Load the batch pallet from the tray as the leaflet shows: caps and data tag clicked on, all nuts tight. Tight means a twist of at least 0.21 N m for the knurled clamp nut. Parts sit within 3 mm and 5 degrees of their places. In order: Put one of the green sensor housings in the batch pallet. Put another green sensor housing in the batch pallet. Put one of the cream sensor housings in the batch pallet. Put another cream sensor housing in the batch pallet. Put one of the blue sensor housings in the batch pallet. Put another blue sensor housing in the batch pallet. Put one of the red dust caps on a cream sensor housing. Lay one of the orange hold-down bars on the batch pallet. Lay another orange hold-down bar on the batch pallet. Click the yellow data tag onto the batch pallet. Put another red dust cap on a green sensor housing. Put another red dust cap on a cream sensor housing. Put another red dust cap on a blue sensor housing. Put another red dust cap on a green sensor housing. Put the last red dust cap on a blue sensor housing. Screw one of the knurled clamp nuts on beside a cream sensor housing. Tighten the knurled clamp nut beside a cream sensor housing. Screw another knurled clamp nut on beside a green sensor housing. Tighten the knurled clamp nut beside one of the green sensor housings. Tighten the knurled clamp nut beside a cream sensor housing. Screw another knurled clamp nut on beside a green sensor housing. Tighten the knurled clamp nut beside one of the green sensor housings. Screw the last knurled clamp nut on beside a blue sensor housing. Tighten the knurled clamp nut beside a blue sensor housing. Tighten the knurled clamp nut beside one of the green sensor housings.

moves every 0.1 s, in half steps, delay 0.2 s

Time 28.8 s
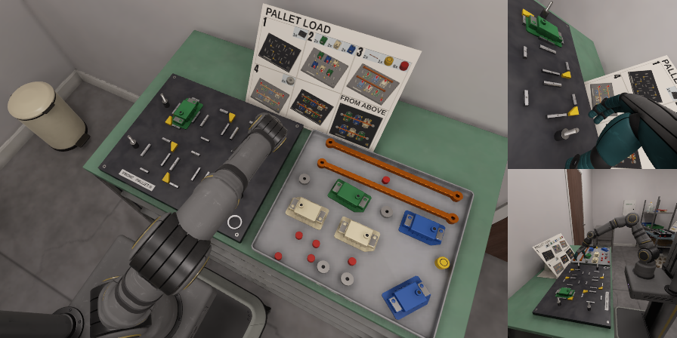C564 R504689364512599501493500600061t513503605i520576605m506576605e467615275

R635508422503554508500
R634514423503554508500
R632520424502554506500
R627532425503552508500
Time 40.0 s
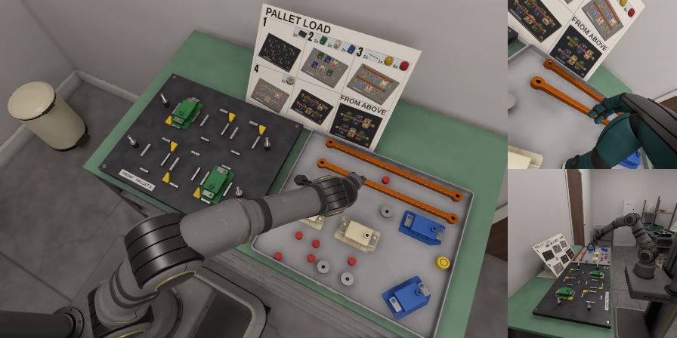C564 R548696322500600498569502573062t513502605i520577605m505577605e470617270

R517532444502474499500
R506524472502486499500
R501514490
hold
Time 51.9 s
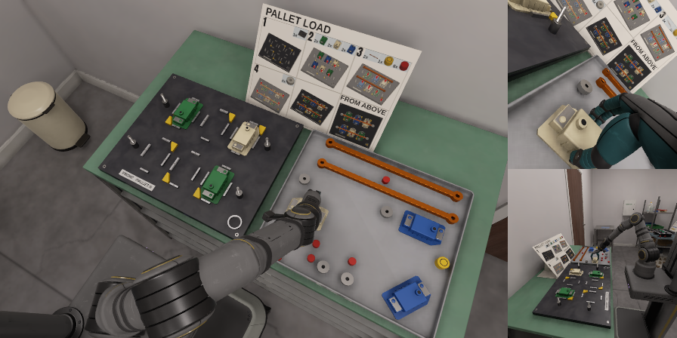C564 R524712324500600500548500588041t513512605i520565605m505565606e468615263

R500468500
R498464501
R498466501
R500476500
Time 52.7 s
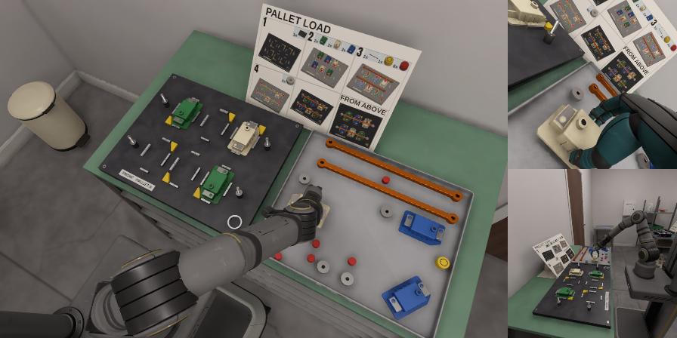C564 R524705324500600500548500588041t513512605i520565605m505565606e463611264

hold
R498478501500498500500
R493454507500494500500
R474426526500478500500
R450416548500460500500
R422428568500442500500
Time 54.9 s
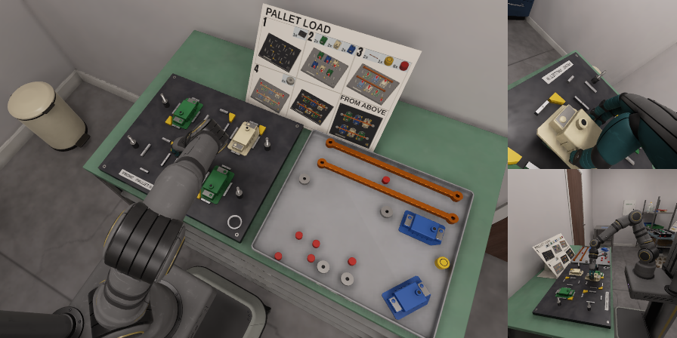C564 R441700358501600500414501551041t513512605i520565605m505565606e459613282

hold
R502502499
Rt500517497m500491497
hold
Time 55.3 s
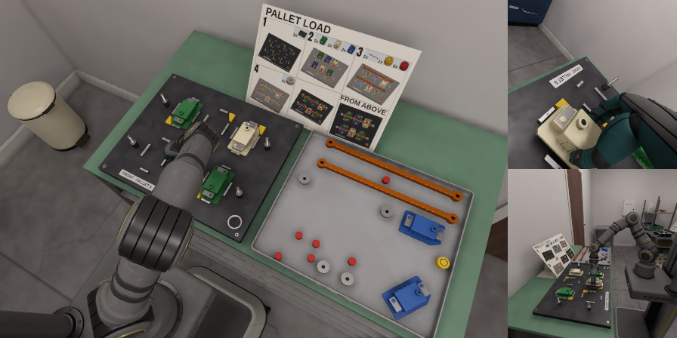C564 R438703358501600500412501547041t513512605i520565605m505565606e461614283

hold
hold
R503498501
hold
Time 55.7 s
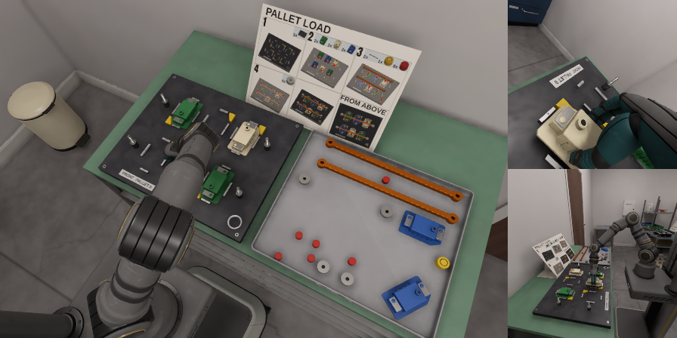C564 R438703358501600500412501548041t512511605i520565605m505565605e461614283

hold
R503504501498500501500
R501510502497498502500
R501514502
R498516501
R500516500498500501500
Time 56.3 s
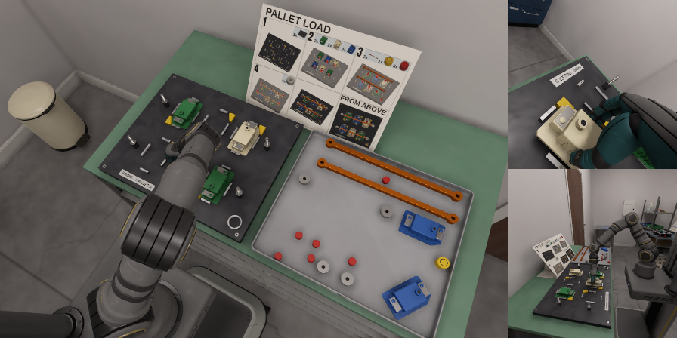C564 R438705358500600499412500547041t512511605i520565605m505565605e462615284

R500514500t500513498i500493499m500493498
R500510500t500505500i500498500m500498500
R500506500t500499500i500501500m500501500
Rt500499500i500502500m500501500
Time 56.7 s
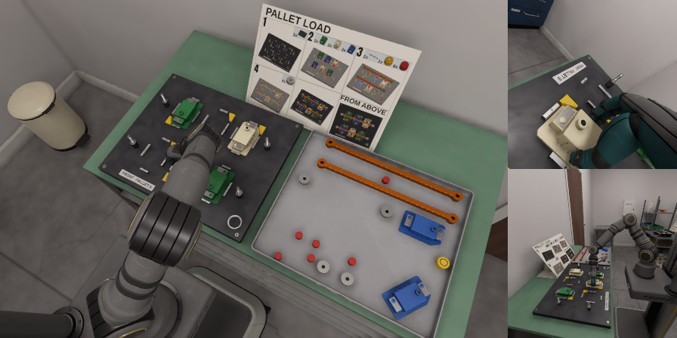C564 R438707358499600498412500547042t512511605i520565606m505565605e463616286

Rt500499500i500502500m500502500
Rt500498500i500502500m500502500
Rt500495500i500506500m500506500
Rt500495500i500507500m500507500
Rt500498500i500505500m500505500
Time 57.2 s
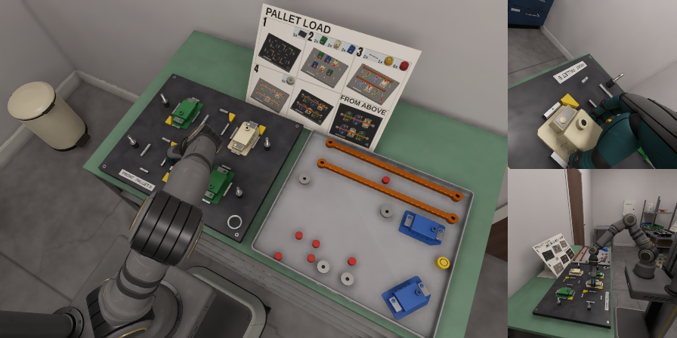C564 R438708358500600498412500547047t512508605i520568606m505568605e463617286

R503496501
R503476501
R511452498
R536426487500506500500
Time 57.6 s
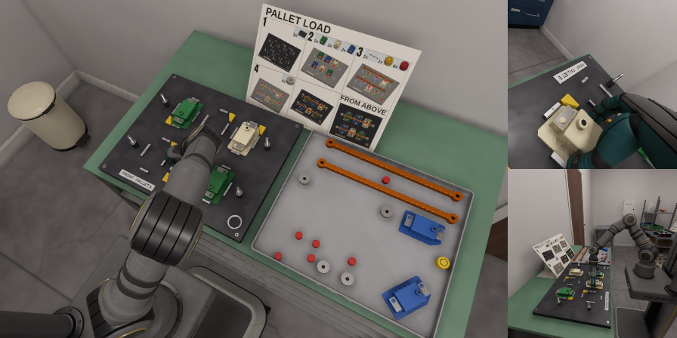C564 R438708358499600498412500547056t512505605i520574606m505573605e463616286

R567414472500512500500
R603424454500518500500
R626444442500522500500t500497500i500503500m500503500
R640470433500524500500
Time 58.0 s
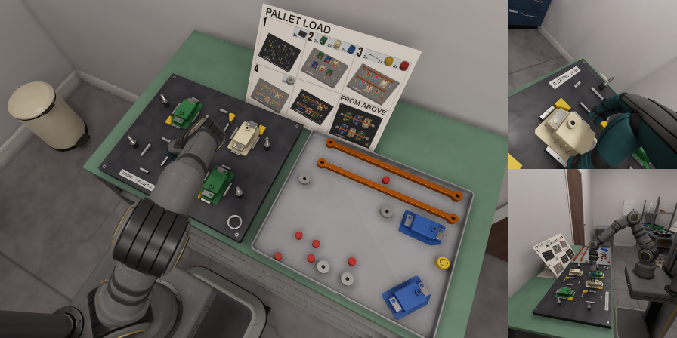C564 R445695355500600499414500550056t512505605i520574606m505573605e457610277

R644484428500526500500
R642496422500526500500
R639502417500526500500
R635510415500524500500
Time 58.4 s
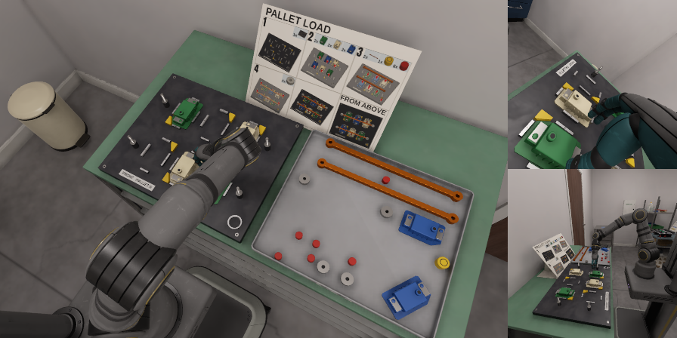C564 R469690344499600499422500562061t512502605i520576606m505576605e457608269

R634514413499524498500
R631516411499524498500
R627516408499526498500
R625518405501526497500
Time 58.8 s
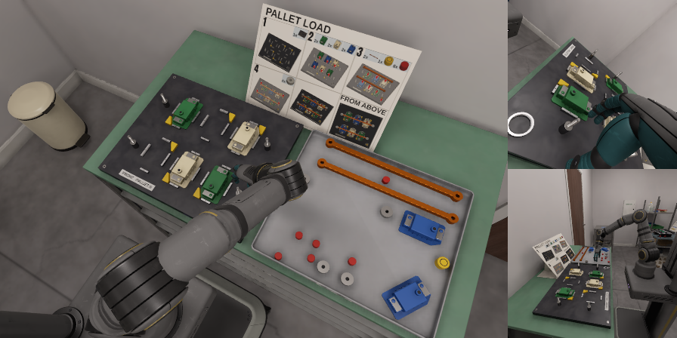C564 R492691329499600500432500573061t512502605i520576606m505576605e463611264

R622522402501528497500
R619524397501528497500
R612526396500526500500
R596528404500524500500
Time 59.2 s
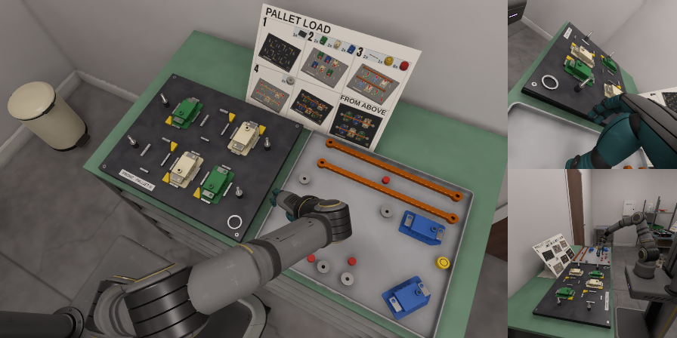C564 R514694312500600500444500583061t512502605i520576606m505576605e470616258

R575532420499520498500e533538465
R549530446499514498500
R527528469499508498500
R513518487499504498500
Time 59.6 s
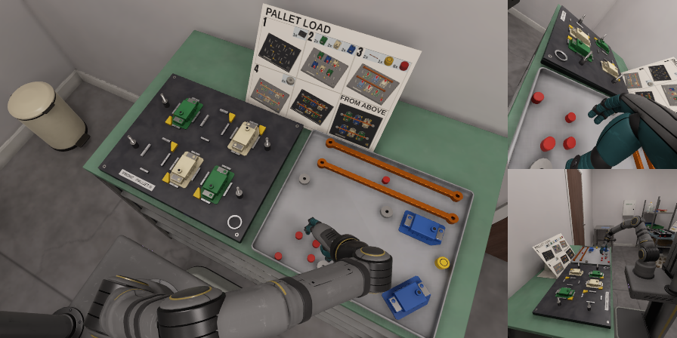C564 R530700296500600500457500590061t512502605i520576606m505576605e476623252

hold
hold
hold
hold
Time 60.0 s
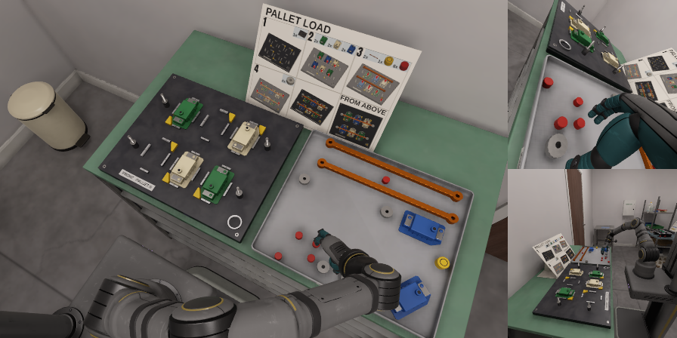C564 R532703293501600500459500591061t512502605i520576606m505576605e477625251

hold
hold
R499500503
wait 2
B500497500
R498498501 B501487500
B501472500
B501457500
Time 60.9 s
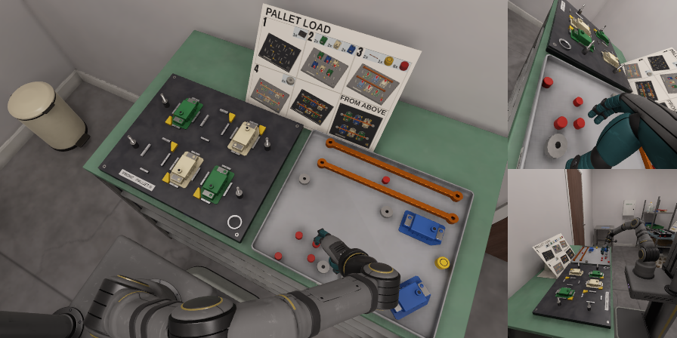C564 R533703293501600500459500591061t512502605i520576606m505576605e479624251

B501446500
B502439500
B502435500
B502436500
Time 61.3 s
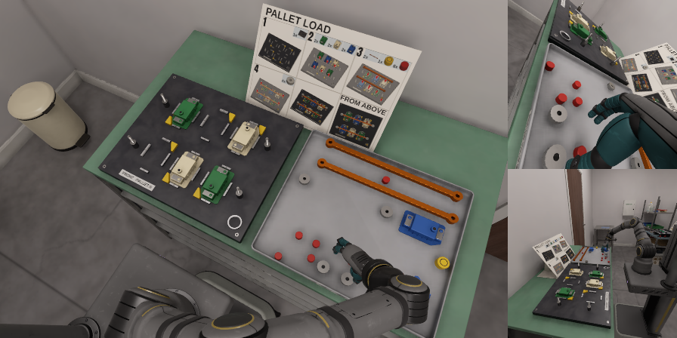C564 R549702285501600500459500591061t512502605i520576606m505576605e496624242

B502440500
B502449500
B501461500
B501476500
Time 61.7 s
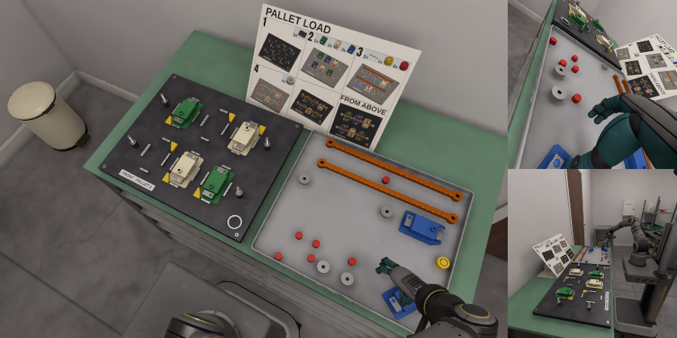C564 R571703274501600500459500591061t512502605i520576606m505576605e518624231

hold
hold
hold
hold
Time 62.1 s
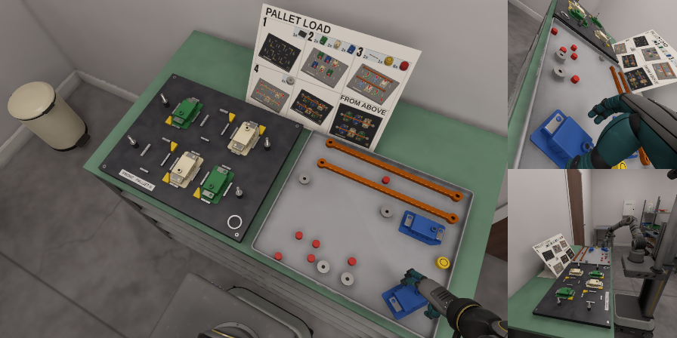C564 R579703270501600500459500591061t512502605i520576606m505576605e523624228

hold
hold
R500520504
R503538505
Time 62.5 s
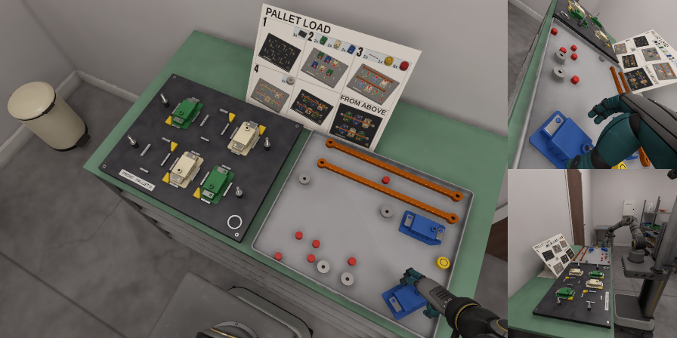C564 R579703270501600500459500591061t512502605i520576606m505576605e523624228

R503550505
R502544503t500502500i500499500m500497500
R500530500t500508500i500493500m500492500
R500520500t500511500i500489500m500488500
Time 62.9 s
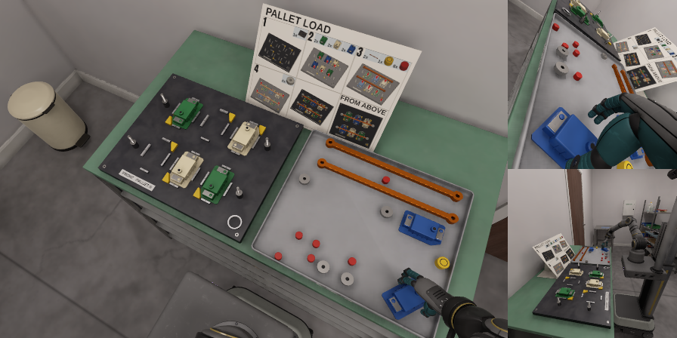C564 R579709271501600500459500591061t512502605i520576606m505576605e526628228

R500510500t500511500i500490500m500488500
Rt500510500i500489500m500488500
Rt500499500i500493500m500499500
R500502500t501506499i500498499m500498498
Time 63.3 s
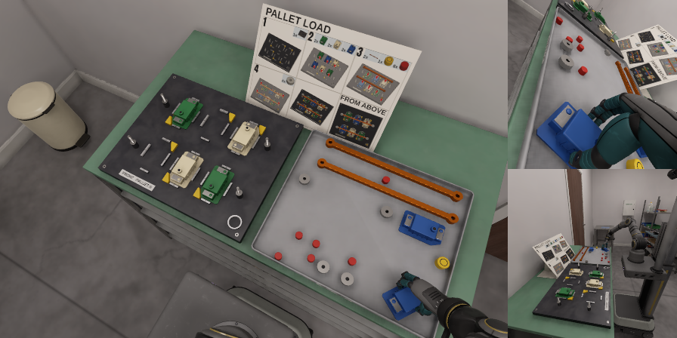C564 R579712271501600500459500591043t512511605i520566606m505566606e527629228

Rt501514498i499497499m500496498
Rt502519497i499495499m500493498
hold
Rt501518497i499491499m500490498
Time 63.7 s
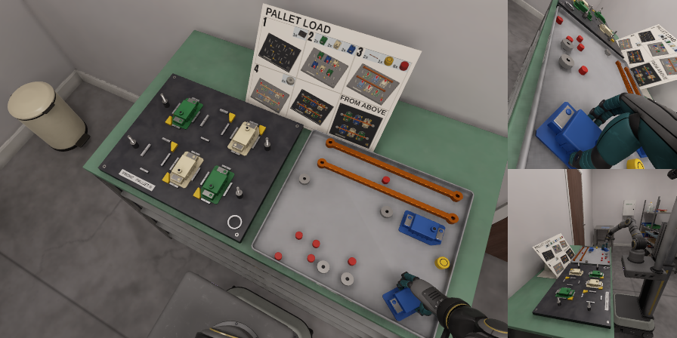C564 R579712271501600500459500591042t512511604i520565605m505565605e527629228

hold
R499496503
R499492503
R499482503
R500470500
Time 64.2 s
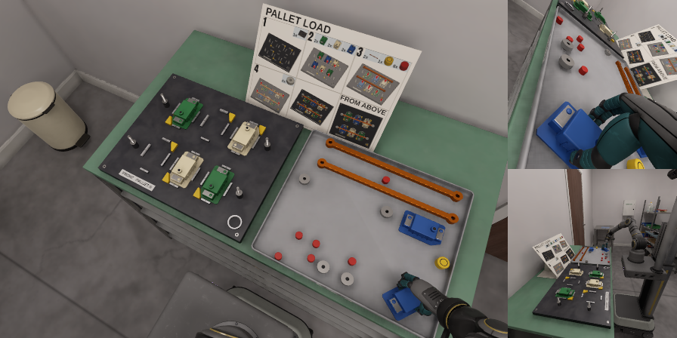C564 R579712271501600500459500591041t513511604i520565606m506565605e527628228

R500462500
R500464500
R498474501
R500486500
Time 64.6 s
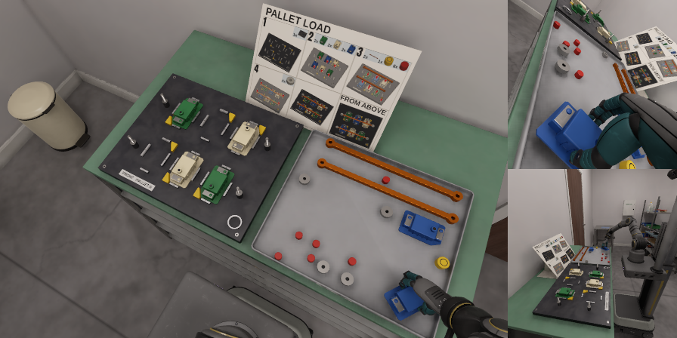C564 R579706271501600500459500591041t513511604i520565606m506565605e525626228

hold
hold
hold
hold
hold
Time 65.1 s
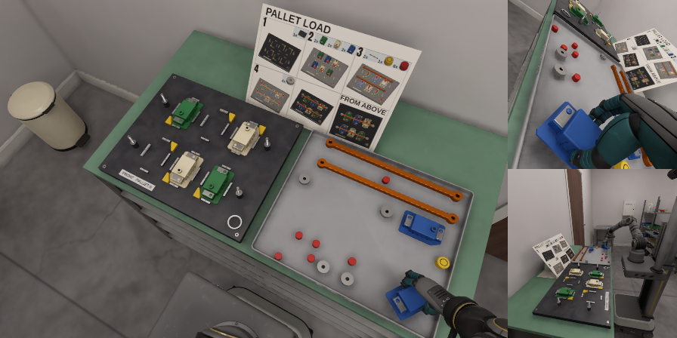C564 R579705271501600500459500591041t513511604i520565606m506565605e524625228

R492482514500498500500
R479466530500496500500
R451454564500492500500
R425456592500488500500
R404464610500486500500
R393470615500484500500
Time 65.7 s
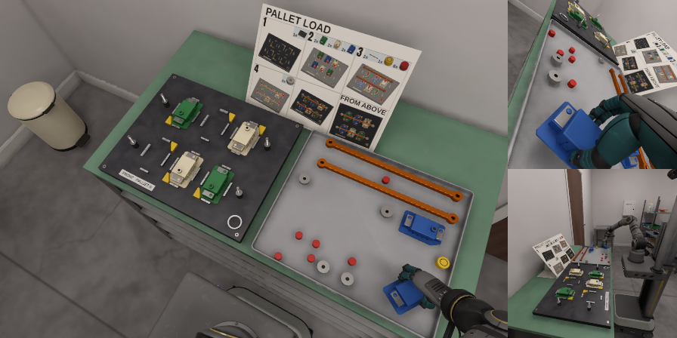C564 R574699277501600500456500590041t513511604i520565606m506565605e520620231

R385476615500484500500
R382478612501484502500
R377482608501484502500
R375482602501484502500
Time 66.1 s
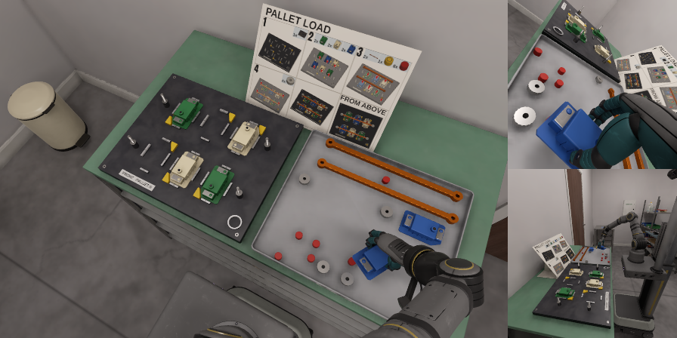C564 R555694297502600500448501586041t513511604i520565606m506565605e512613238

R371484600500484500500
R369486596500484500500
R367488596500484500500
R366490591501484502500
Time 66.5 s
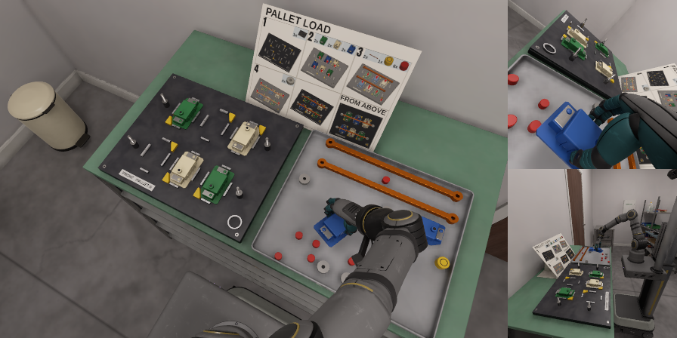C564 R534692315501600500440501580041t513511604i520565606m506565605e505609245

R367490589501484502500
R365490585501484502500
R364490584500484500500
R360492581500486500500
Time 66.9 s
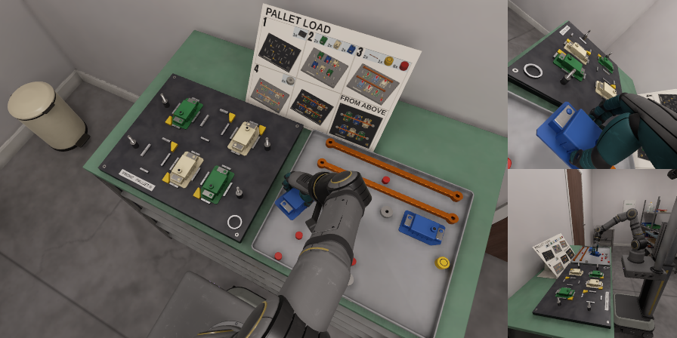C564 R510690331501600500433501574041t513511604i520565606m506565605e501608251

R359492579501486502500
R355494577501484502500
R353494574503484501500
R352498572503484501500
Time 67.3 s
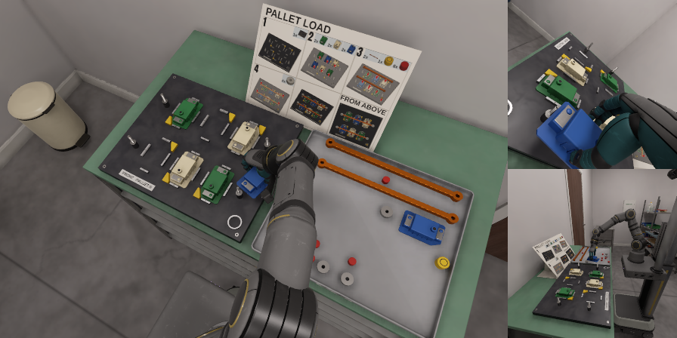C564 R486689345501600499427501568041t513511604i520565606m506565605e499610261

R351502568503486501500
R352506565501486502500
R349510560500484500500
R348516555500484500500
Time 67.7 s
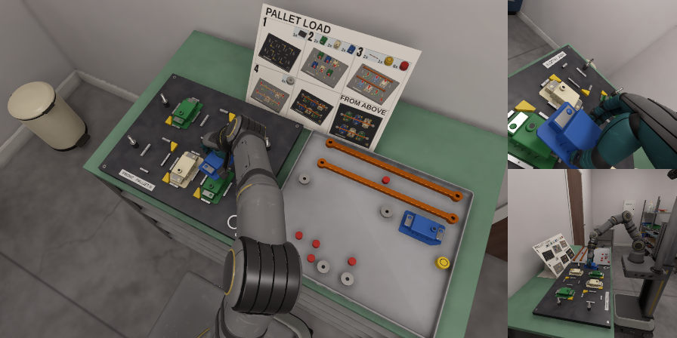C564 R460689358501600500420501560041t513511604i520565606m506565605e494615274

R348526548502484499500
R353538541503486501500
R373550530503488501500
R402560521503490501500
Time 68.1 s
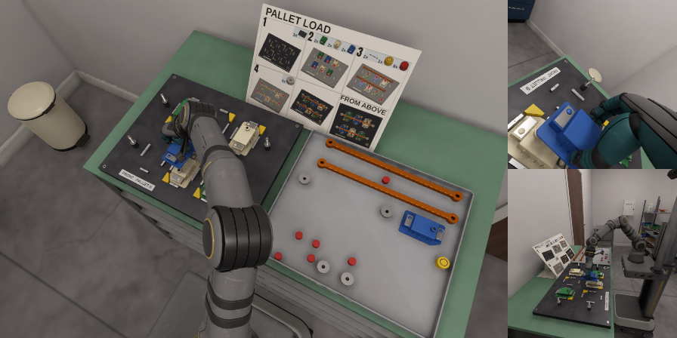C564 R433692367501600499415501552041t513511604i520565606m506565605e483624288

R444556512
R475544506
R495524503
R501512502
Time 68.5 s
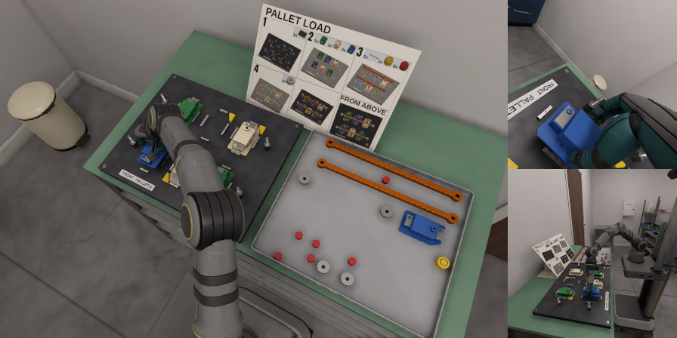C564 R416702371501600500412501548041t513511604i520565606m506565605e476632295

R503502501
hold
hold
hold
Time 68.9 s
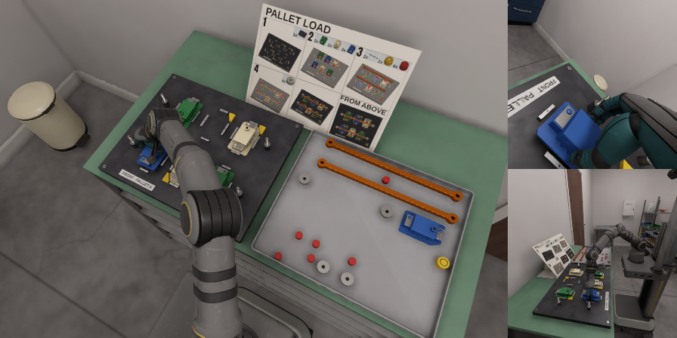C564 R416704371501600501412500548041t513511604i520565606m506565605e476633295

hold
R503498498
R505498497
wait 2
Ri500492499m499490498
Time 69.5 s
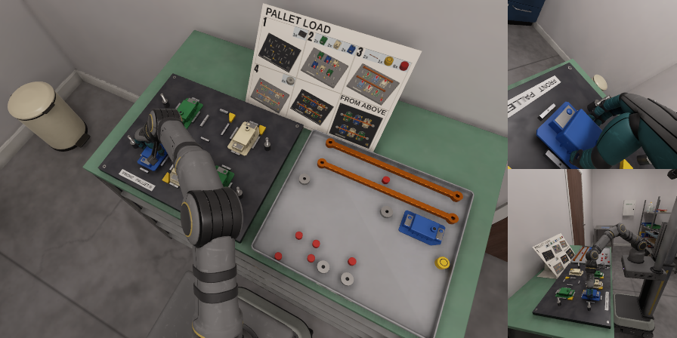C564 R416704371501600501412500548041t513511604i520565606m506565605e476632295

hold
hold
R496502498
R493506497501498502500
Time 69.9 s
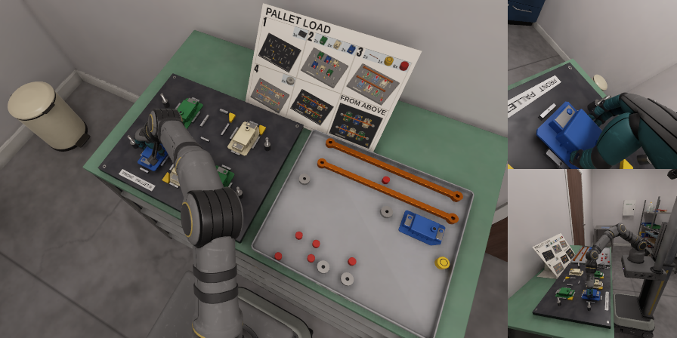C564 R416704371501600501412500548041t513511604i520565606m505565606e476632295

R493510497
R499514498
R502514499
R502514499t500513498i500494499m499493498
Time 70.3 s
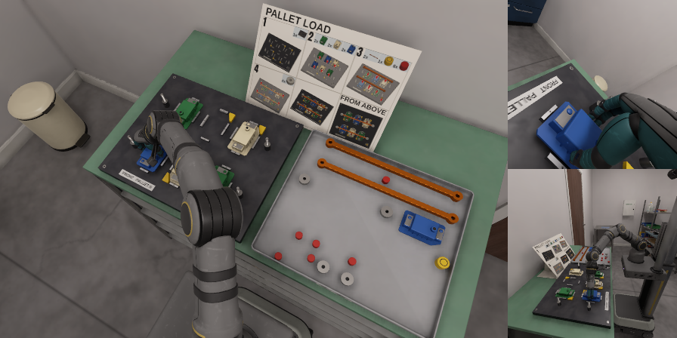C564 R415706370500600501412500547041t513511604i520565606m505565606e476633296

R502508499t500504500i500498500m500498500
R502504499t500499500i500501500m500501500
Rt500499500i500502500
Rt500499500i500502500m500502500
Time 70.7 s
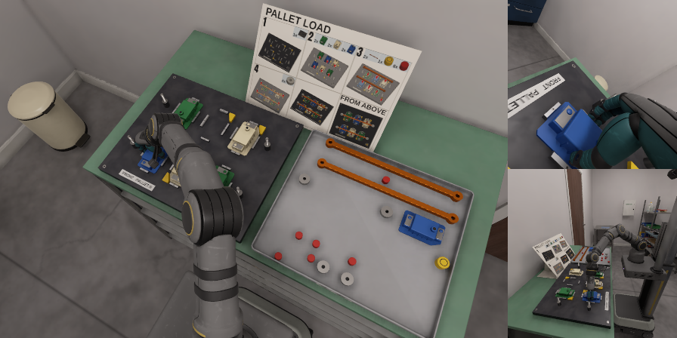C564 R415707370500600501412500547043t512510604i520566606m505566606e476634296

Rt500498500i500502500m500502500
Rt500495500i500506500m500507500
Rt500495500i500507500
Ri500505500
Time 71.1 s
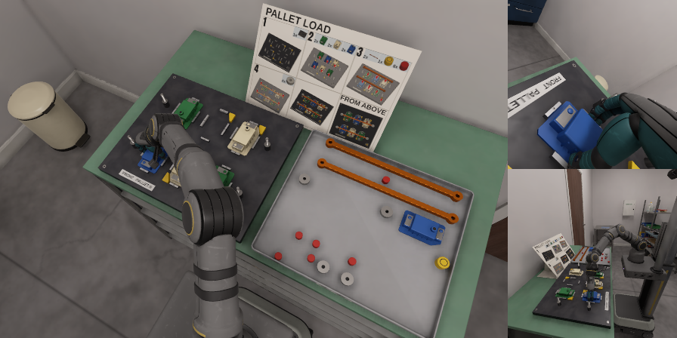C564 R415708370500600501412500547048t512508604i520569606m505569606e476634296

R503496501
R503478501t501500500
R509456499502502499500m500501499
R535430495502508499500t500501500
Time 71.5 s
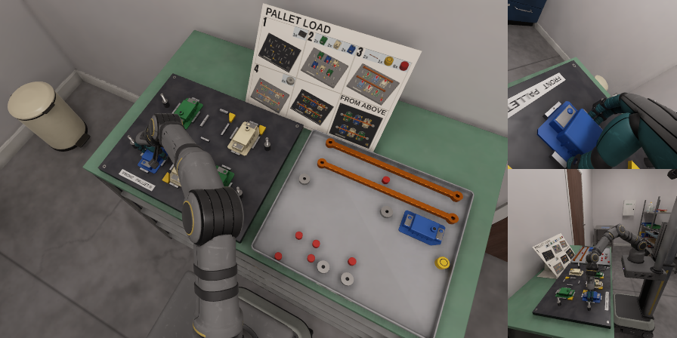C564 R415707370500600501412500547057t512504604i520574606m505573606e476634296

R570420491503518498500
R607428487503526498500
R632446481503532498500
R646466477502534496500
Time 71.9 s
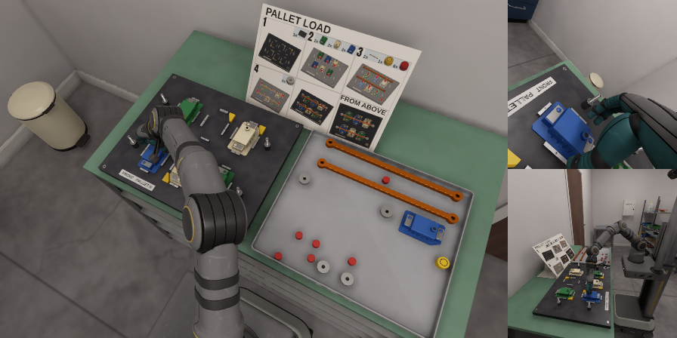C564 R425695369501600503416499554056t513505604i520574606m505574605e480625289

R649478475504536495500t500497500i500503500m500503501
R651486473504536495500
R652492471504536495500m500502500
R652496468501536494500
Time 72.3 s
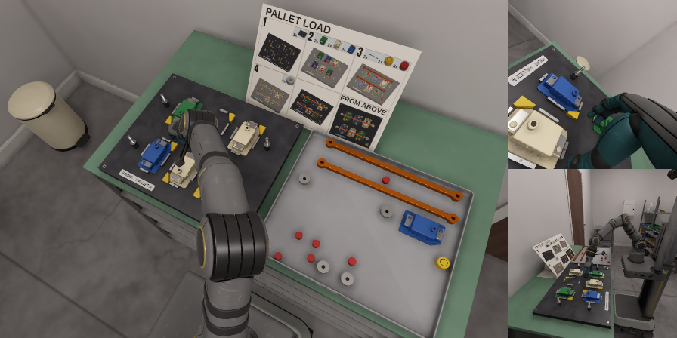C564 R450690365504600505429499571060t512503604i521576606m505576606e488615276

R653500465501536494500
R651502462501536494500
R651502459503536493500
R650502457503536493500
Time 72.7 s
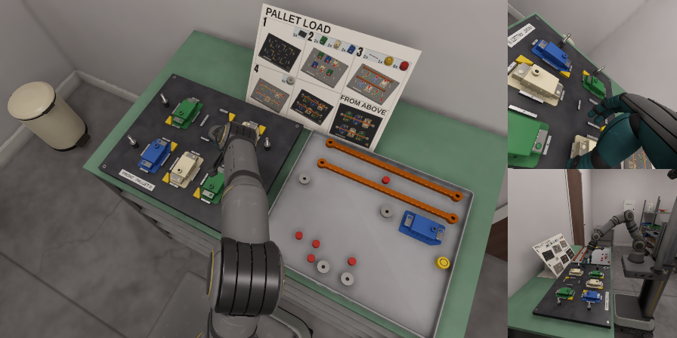C564 R476690359508599506446500584061t512502604i521577606m505576605e492610266

R649504456503536493500
R648506454501536494500
R647506452500536493500
R646508451500534493500
